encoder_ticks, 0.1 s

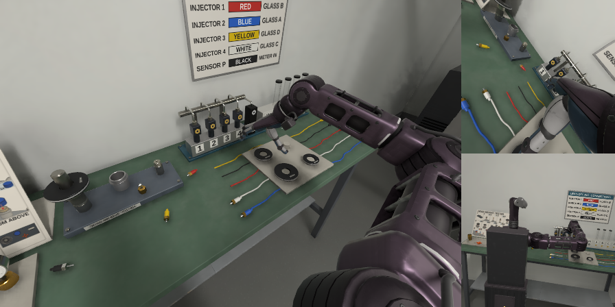R joints 111 93 -97 104 95 -71 -5, 414 -415 163, -7 -2 -100, 96 28 -7, 81, tips 12 -30 90, 18 109 91, 4 109 91, -10 110 88, -26 105 70. Torso joints 655. Base. Head -39 39. Camera 117 -57 507, 61 -49 -63, -62 -78 0
3305,3105,946,3234,3131,1244,1995,81,12,-30,90,18,109,91,4,109,91,-10,110,88,-26,105,70,655,0,0,2048,1608,2489

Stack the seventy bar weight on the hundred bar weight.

3313,3163,891,3196,3129,1278,1917,81,12,-31,90,18,109,91,4,109,92,-10,110,88,-26,105,70,653,0,0,2048,1609,2489
